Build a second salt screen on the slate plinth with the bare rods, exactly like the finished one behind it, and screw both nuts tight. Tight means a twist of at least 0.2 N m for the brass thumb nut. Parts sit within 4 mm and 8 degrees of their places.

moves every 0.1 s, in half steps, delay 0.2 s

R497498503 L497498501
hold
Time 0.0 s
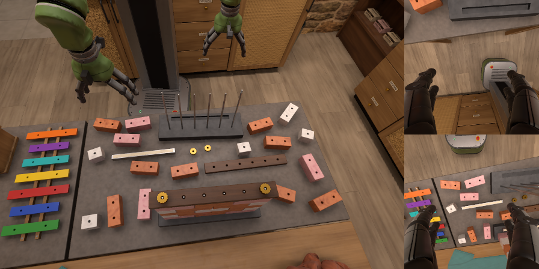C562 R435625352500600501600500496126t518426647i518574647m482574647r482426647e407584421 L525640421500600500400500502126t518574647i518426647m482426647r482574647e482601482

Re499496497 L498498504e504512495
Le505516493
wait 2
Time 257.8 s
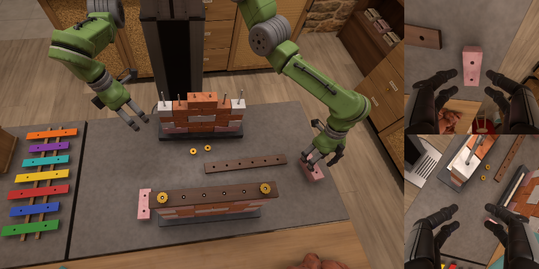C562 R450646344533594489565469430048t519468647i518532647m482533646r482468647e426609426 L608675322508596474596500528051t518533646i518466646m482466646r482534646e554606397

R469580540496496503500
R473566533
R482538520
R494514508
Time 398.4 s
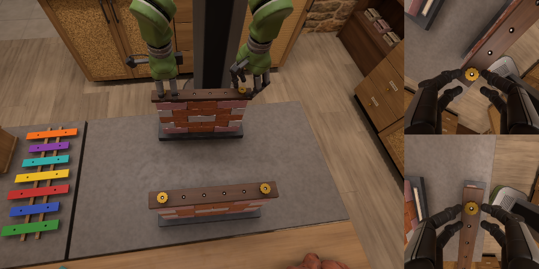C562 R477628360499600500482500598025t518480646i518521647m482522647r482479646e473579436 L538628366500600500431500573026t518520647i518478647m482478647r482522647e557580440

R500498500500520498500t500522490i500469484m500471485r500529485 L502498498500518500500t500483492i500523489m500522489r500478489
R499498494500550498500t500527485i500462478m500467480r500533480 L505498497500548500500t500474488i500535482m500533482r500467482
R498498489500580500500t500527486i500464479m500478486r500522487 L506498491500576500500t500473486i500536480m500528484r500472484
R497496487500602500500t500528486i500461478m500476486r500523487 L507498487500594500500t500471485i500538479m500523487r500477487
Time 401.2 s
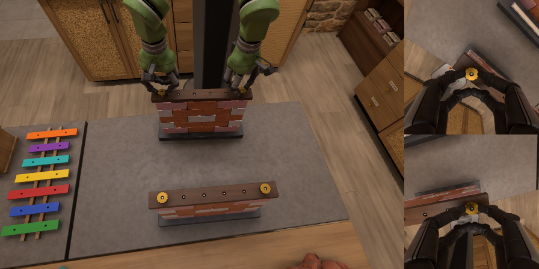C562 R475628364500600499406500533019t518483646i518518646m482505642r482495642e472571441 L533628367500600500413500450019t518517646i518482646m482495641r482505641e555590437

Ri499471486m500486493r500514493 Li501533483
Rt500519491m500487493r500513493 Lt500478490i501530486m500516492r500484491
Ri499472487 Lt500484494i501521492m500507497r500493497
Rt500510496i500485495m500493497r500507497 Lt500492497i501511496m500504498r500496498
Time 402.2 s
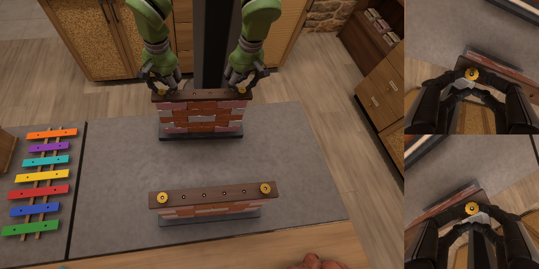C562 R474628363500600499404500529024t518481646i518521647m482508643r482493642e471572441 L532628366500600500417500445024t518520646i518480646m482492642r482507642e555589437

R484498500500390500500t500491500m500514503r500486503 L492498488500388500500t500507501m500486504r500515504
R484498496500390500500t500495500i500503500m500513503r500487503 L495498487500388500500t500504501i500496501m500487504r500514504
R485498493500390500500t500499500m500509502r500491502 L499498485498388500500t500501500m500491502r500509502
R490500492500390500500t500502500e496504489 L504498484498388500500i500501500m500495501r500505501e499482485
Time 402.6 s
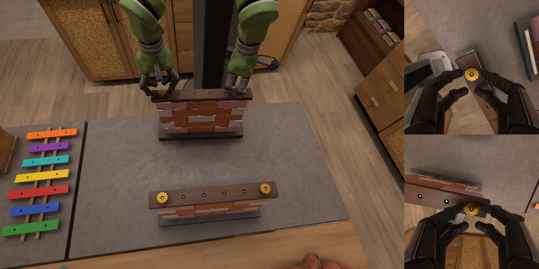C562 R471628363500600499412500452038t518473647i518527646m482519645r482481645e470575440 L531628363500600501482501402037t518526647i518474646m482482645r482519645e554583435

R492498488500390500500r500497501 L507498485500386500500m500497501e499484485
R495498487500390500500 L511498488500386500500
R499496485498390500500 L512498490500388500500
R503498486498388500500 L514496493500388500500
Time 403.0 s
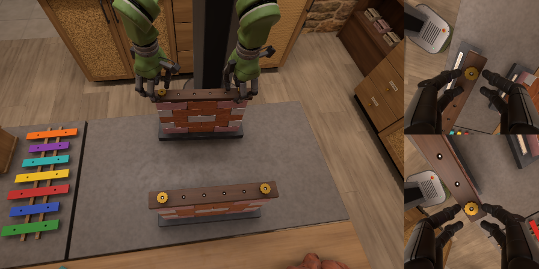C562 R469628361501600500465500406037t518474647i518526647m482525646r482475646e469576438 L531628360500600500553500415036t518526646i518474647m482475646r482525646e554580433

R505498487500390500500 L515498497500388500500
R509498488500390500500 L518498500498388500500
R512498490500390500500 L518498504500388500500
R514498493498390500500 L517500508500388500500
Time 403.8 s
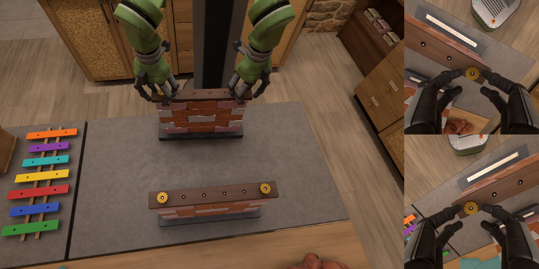C562 R472628355500600501598500482036t518474647i518526647m482525646r482474647e471580431 L538628359500600500572500569036t518526646i518474646m482474647r482525646e557570435

R515498507498390500500 L504498519500388500500
R513500513500390500500 L499498520500388498500
R511500515500390500500 L495498521500388500500
R509498516498390500500 L491498521500388500500
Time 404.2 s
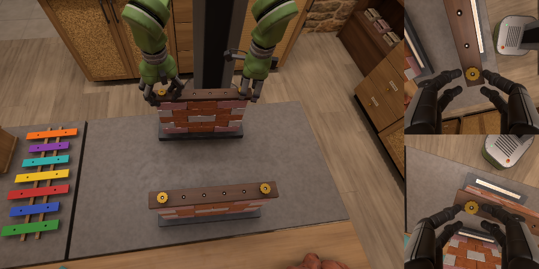C562 R476628355500600500580500560036t518474647i518526647m482525646r482474647e472583431 L540628363500600500497500600036t518526646i518474646m482474647r482525646e558573438

R506498520498390500500 L490500518502388500500
R502498519500390502500 L487500513500386500500
R498500520500390502500 L485500511500386500500
R496498520500390500500 L484498509500388500500
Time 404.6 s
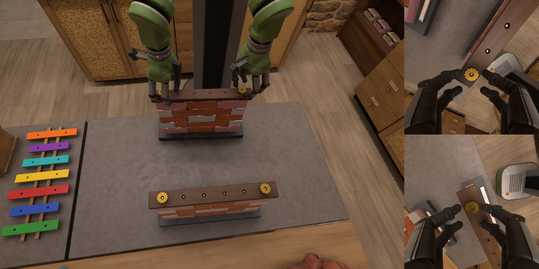C562 R477628358500600499511501599036t518474647i518526647m482525646r482474647e473588434 L538628366500600500424500565036t518526646i518474646m482474647r482525646e557575441

R492498517500390500500 L483498504500388500500
R491498512500414500500 L487498501500412500500
R494498507500458500500 L494498501500456500500
hold
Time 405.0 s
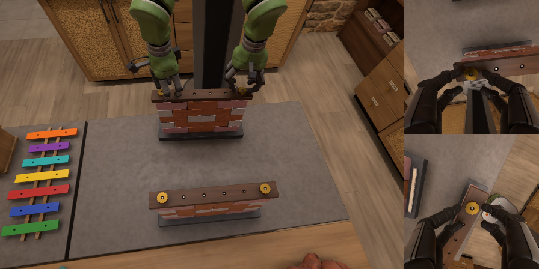C562 R477628362500600499436501577036t518474647i518526647m482525646r482474647e472591435 L534628367500600500401500489036t518526646i518474646m482474647r482525646e556575441

hold
hold
R501498504t500506500i500494500m500495500r500506500 L501498504t500495500i500505500m500506500r500495500e498510498
R501498506502502500500t500511500i500488500m500490500r500511500 L501498506t500489500i500511500m500511500r500490500e500514500
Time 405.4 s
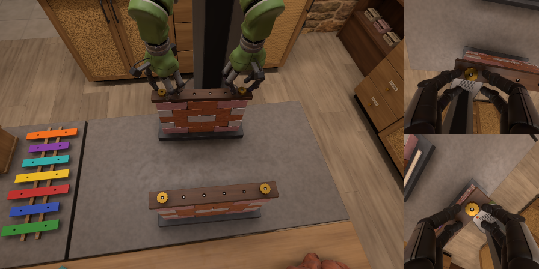C562 R476628362500600499429501570036t518474647i518526647m482525646r482474647e472592435 L534628367500600500402500478036t518526646i518474646m482474647r482525646e556575441

Rt500512500i500487500m500489500r500512500 Lt500488500i500512500m500512500r500489500
Rt500503499i500494498m500495499r500505498 L499498504500502500500t500497499i500505499m500505498r500495499
R500500502500502500500t500513494i500480491m500484493r500517492 Lt500489495i500517493m500515493r500485494
R499500504t500523488i500466481m500472484r500528484 L501500504500502500500t500479489i500531483m500527484r500473485
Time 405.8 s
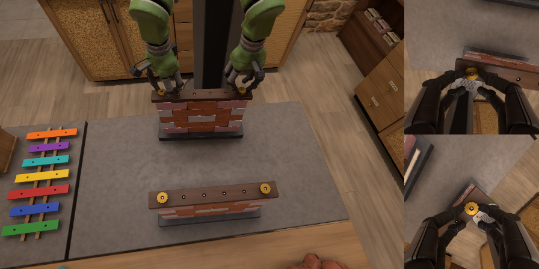C562 R476628362500600500429500571023t518481648i518520648m482516646r482485647e472591435 L534628367500600500402500479021t518518647i518481647m482485647r482516646e556576441

Rt500528485i500461477m500469481r500530481 Lt500473486i500538477m500532480r500468480
R502496502500506500500m500477485r500522486 L502498502500508500500i500537478m500524485r500476485
R504496501500532500500t500529485i500459476m500475485r500524485 L505498503500534500500t500472486i500539478m500525486r500475485
R507496497500560502500 L509498504498566500500
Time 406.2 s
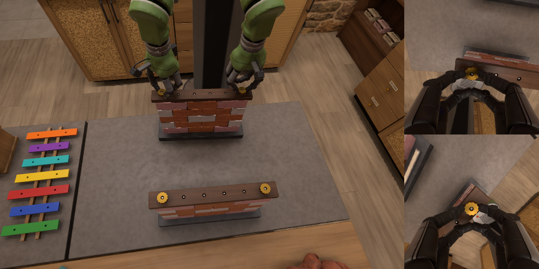C562 R476628362500600500430500571020t518482646i518519646m482506641r482496640e472591435 L534628367500600500402500481018t518517646i518483646m482496640r482506641e556577441

R508496492500584502500 L514498501498592500500m500525485
R505496489498598500500 L517498498500608500500
R503496488498602500500 L516498493500614500500
R499496487500604502500 L514500491500616500500
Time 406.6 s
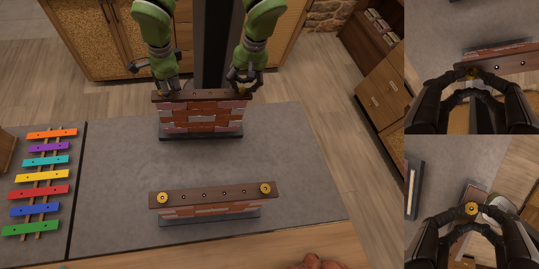C562 R477628360499600501472499596019t518483646i518518646m482505641r482496641e473588434 L536628367500600500406500533018t519517646i518482646m482496641r482506642e557580441

R496496489500604502500 L510500490500616500500
R492496490500604500500 L509498488500614500500
R490496492498604500500 L505498487500614500500
R487496493500604502500 L499498485498616500500
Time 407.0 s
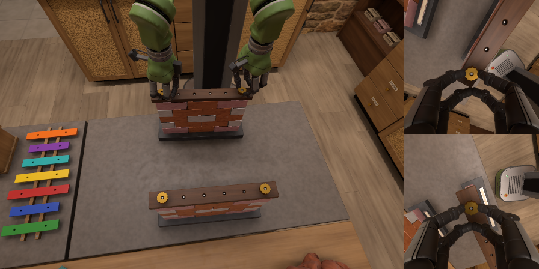C562 R477628357499600501546499589019t518482646i518517646m482505641r482495641e473583432 L539628365500600500464500593018t519517646i518482646m482496641r482506642e557583438

R484496496500604502500 L497498487498616500500
R484498498500604500500 L492496488500614500500
R483498502500604500500 L488498489500616498500
R483496504500604500500 L484498490500616500500
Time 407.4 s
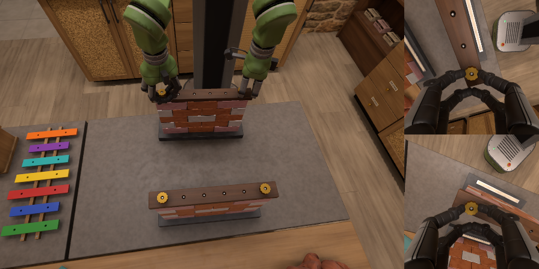C562 R474628355500600501595500531019t518483646i518517646m482505641r482495641e471579432 L540628361500600500546500589018t519516646i518482646m482496641r482506642e557586434

R484496507500606502500e494494501 L483498494500616500500e491502486
R484496509500606502500e494498501 L482498498500616500500e492498490
R487496513500604500500 L481498504500616500500e491498494
R488496516500604500500e495488503 L480498506500616500500e493500496
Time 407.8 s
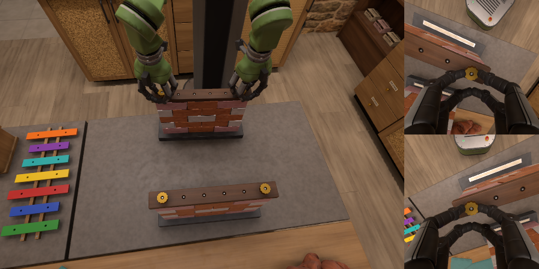C562 R471629355500600501589501455018t518483646i518517646m482505641r482495641e470577433 L537628358500600500597500523018t519517646i518482646m482496641r482506642e555587431

R492496517500604500500e496488509 L483498511500614500500
R494496517500598500500 L485498513500608500500
R497498512500562500500 L492498510500568502500
R498498508500524500500 L498498508500526502500
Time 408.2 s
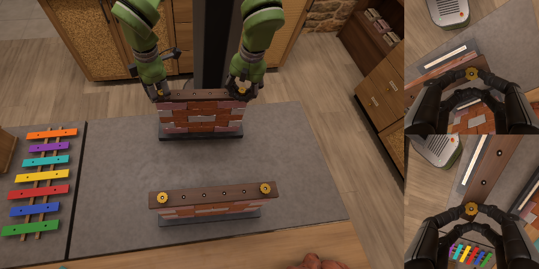C562 R469628358500600501534500406018t517483646i518517646m482505641r482495641e469574435 L533628359500600500582500442018t519517646i518482646m482496641r482506642e553588430

hold
hold
Li501540477r500474484
Ri499461477
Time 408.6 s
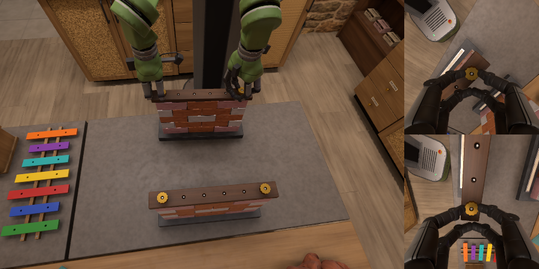C562 R468628359501600501516501401018t517483646i518517646m482505641r482495641e469574436 L532628359500600500568500427018t519517646i518482646m482496641r482506642e553589431

Ri499461477
Ri499461477
Ri498461477 Li501540477
Ri498461477 Li501540477
Ri498461477 Li501540477
Ri498461476 Li501540477
R500498508500518500500i498460476 L499500506500516498500i502540477
R499498512500546500500i498461477 L498500510498544498500i502540477
R499498512500548500500i498460476 L497500512498548500500i502540477
R498498508500528500500i498460476 L500500508500528500500i502540477
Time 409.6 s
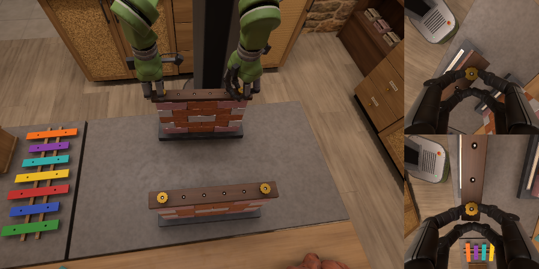C562 R468628360501600501502501400018t517483646i518517646m482505641r482495641e469573437 L532628360500600500557500418018t520517646i518482646m482496641r482506642e553590431

Ri498460476 L501500504i502539477
Ri497460476 Li502540477
R499498504t502528485i497460476 Lt498473486i502540477
R501498506500516500500i497460476 L501500506500516500500i502540477
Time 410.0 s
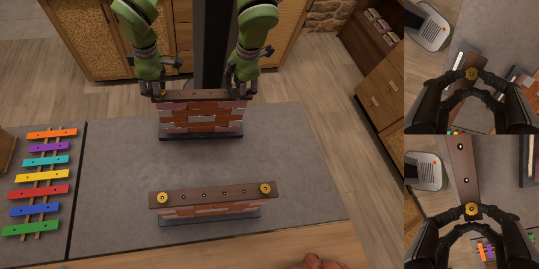C562 R468628360501600500490501400018t517483646i518518646m482505641r482495641e469573437 L531628360500600500547500412019t520517646i518482646m482496641r482506642e553590431

R502498511500544500500i497460476 L500500510500544500500i502540477
R502498511500550500500i497460476 L500498510500548500500i502540477
R500498508500528500500i497460476 L501498506500528500500i502540477
R501498504i497460476 Li503540477
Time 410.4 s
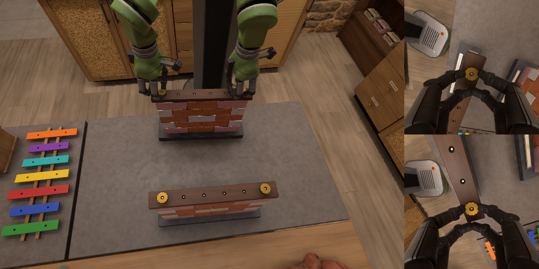C562 R469629361501600500468500405018t517483646i518518646m482505641r482495641e469572438 L531628361500600500526500403019t519517646i518482646m482496641r482506642e553591432

Ri497460476 Li503540477
Ri497460476 Li503540476
R501498506500518500500i496460476e500506498 L501498506500516500500i503540476
R502498509500546500500i496460476 L502498511500544500500i503540476
R504498511500550502500i496460476 L501498513500550500500i503540477
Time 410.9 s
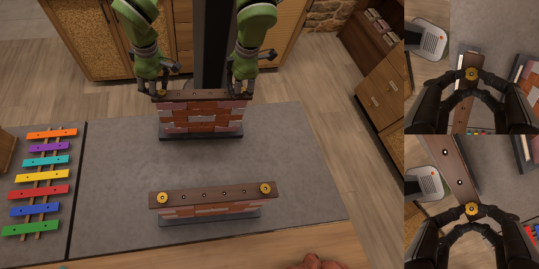C562 R469628361501600500464501407018t517483646i518518646m482505641r482495641e469572439 L531628361500600500522500402019t519517646i518482646m482496641r482506642e553592432

R503498507500528502500i496460476 L502498509500530500500i503540477
R501498504500510500500i496460476 Li503540477
Ri496460476 Li503540477
Ri496460476 Li503540477
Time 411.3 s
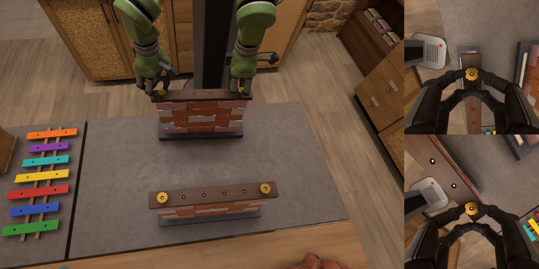C562 R469628362500600500442500418019t517483646i518518646m482505641r482495641e469572440 L531628363500600500498500400019t519517646i518482646m482496641r482506642e553593432

R503498505500518500500i496460476e501502496 L501498506500518500500i503540476
R506498510500546500500i496460476e502506500 L502498511500546500500i503540476e502500502
R506498510500550500500i496460476e502506500 L501498513500550500500i503540477e503496505
R503498507500530500500i495460476e500500498 L502498509500530500500i503540477e502496502
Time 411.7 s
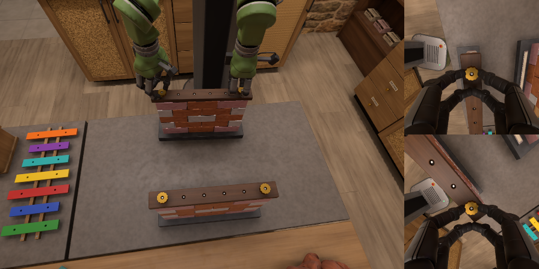C562 R469628363500600500435500424019t517483646i518518646m482505641r482495641e470572440 L530628363500600500489500401019t519517646i518482646m482496641r482506642e553593433

Ri495460476 Li503540477e500500498
Ri495460476 Li504540476
Ri495461476 Li504539476
R507496497498516500500i495461477 L499500506500518500500i504539477
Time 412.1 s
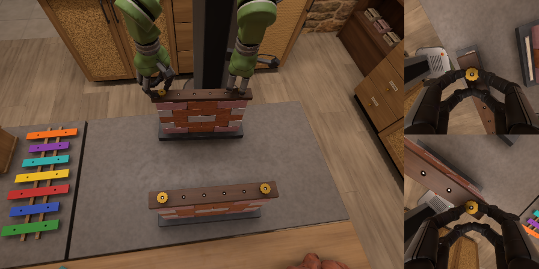C562 R469629364500600500423500437017t518484646i518517646m482505641r482495641e469573441 L531628364500600500471500404019t520518646i518483646m482496641r482506642e553592434

R512496501498544500500i495461477e503504497 L500500508500544500500i504539477
R512496501498548500500i495461477e503504497 L500498510500548502500i504538477e502490509
R509496498498528500500i495461477 L494498509502528502500i504537478
Rt502527486i495461477 Lt498471485i504536478
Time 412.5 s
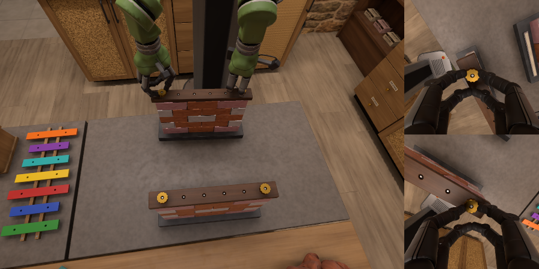C562 R470629365500600500412500453017t517484645i518517646m482505641r482495641e470574441 L532628365501600499453500412017t519518646i518485645m482496641r482506642e554592434

Ri495461477 Li504536478
R505496495498500498500i494461477 L490500506i504535478
Ri494461477 Li504535478
Ri494461477 Li505536478
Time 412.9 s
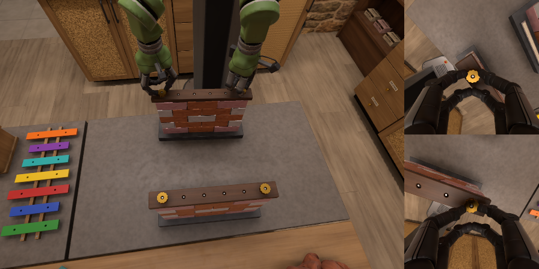C562 R471629365499600500409500459016t517485645i518517646m482505641r482495641e470573441 L532628365501600500447500415017t520518646i518485645m482496641r482506642e554591435

Rt501514494i497478491m500487493r500513493 Lt499485494i503520491m500513493r500486493
Rt500501500i500499500m500499500r500501500 Lt500499500i500501500m500501500r500499500
Rt500499500i500501500m500501500r500499500 Lt500501500i500499500m500499500r500501500
Rt501499500i500501500m500501500r500499500 Lt499501500i500499500m500499500r500501500
Rt501499499i500500499m500501499r500499499 Lt499501499i500499499m500499499r500501499
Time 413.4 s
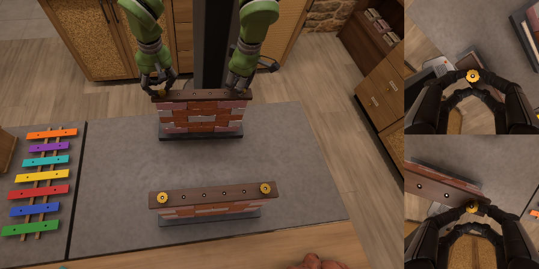C562 R471628365500600500409500459021t516483646i518519647m482507642r482494642e470573441 L532628365500600500447500415021t520520647i518483646m482495642r482508643e554591435

Rt501499499i500501499m500502499r500498499 Lt500501499i500499499m500498499r500502499
Rt501491500i500508500m500513503r500487503 Lt499508500i500492500m500485503r500513502
Rt501483500i500515500m500521504r500478504 Lt499513500i500484500m500477504r500520503
Rt501486501i500512501m500520504r500479505 Lt499510501m500479504r500519504
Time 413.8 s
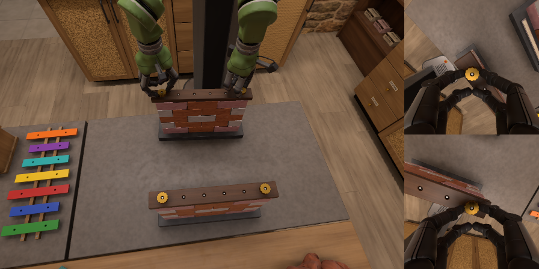C562 R471628364500600500409500459028t517479646i518522646m482511642r482490642e470573441 L531628365500600500447500415028t520523646i518479646m482490642r482512643e554591435

R500498502t501495500i500506500m500513502r500486502 Lt500504500i500492500m500486502r500513502
Rm500507501r500493501 Li500498501m500493501r500507501
hold
R499490504m500502500 L502488502m500498500
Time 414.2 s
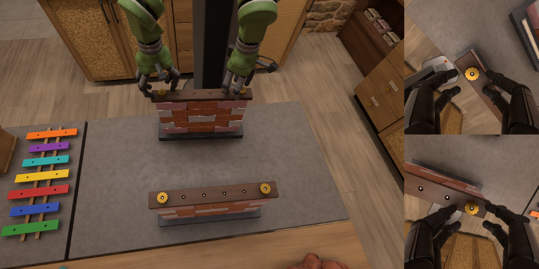C562 R471628364500600500409500459051t518466646i518533647m482531646r482469646e470573441 L531628365500600500447500415050t519533647i518466646m482469646r482531646e554591435

R499472506r500499500 L503468503i500501500
R482460514 L523458505r500501500
R454460531 L560460507500498500500
R431464544 L588464508
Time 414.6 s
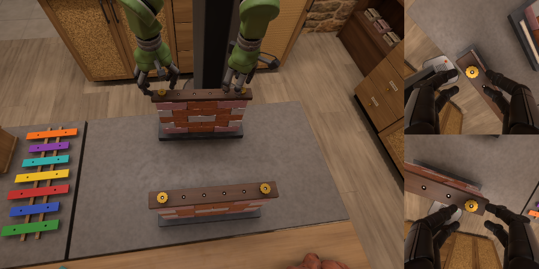C562 R470624365500600500409500459050t519467646i518533646m482532646r482468646e469571442 L533623365500600500447500415050t519532646i518467647m482467646r482532646e554588435

R421468552 L603466507500498500500
R421474550e471504528 L601472508500496498500
R433480542e477512521 L588480508500496498500
R453486528e483506511 L560486505
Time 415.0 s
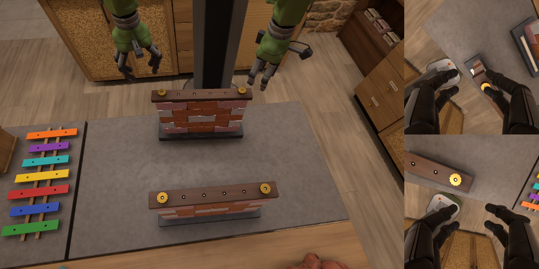C562 R454617374501600499409500459050t519467646i518533646m482533646r482468646e464570450 L553616366500600500449500414050t519532646i518467647m482467646r482533646e562582438

R478494514 L528494504
L506498501
hold
hold
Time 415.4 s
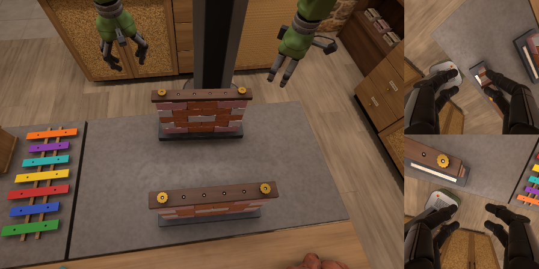C562 R448615378501600500409500459050t519467646i518533646m482533646r482468646e462571452 L562615367500600500449500414050t519532646i518467647m482467646r482533646e565581439

R499498504
hold
hold
hold
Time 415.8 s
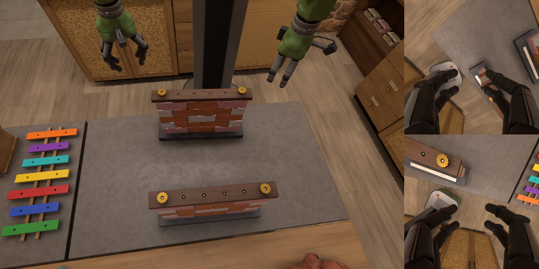C562 R448615378500600500409500459050t519467646i518533646m482533646r482468646e462571452 L561615367500600500449500414050t519532646i518467647m482467646r482533646e565580439

hold
hold
hold
hold
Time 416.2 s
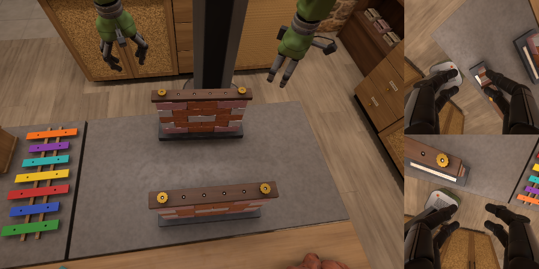C562 R448615378500600500409500459050t519467646i518533646m482533646r482468646e462571452 L561615367500600500449500414050t519532646i518467647m482467646r482533646e565580439

hold
hold
hold
hold
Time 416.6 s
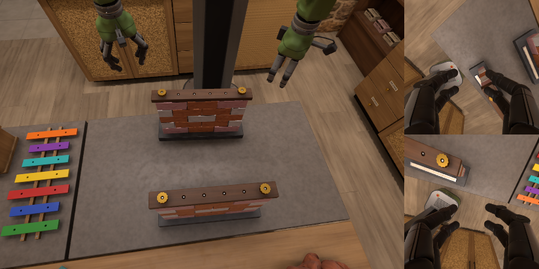C562 R448615378500600500409500459050t519467646i518533646m482533646r482468646e462571452 L561615367500600500449500414050t519532646i518467647m482467646r482533646e565580439

done
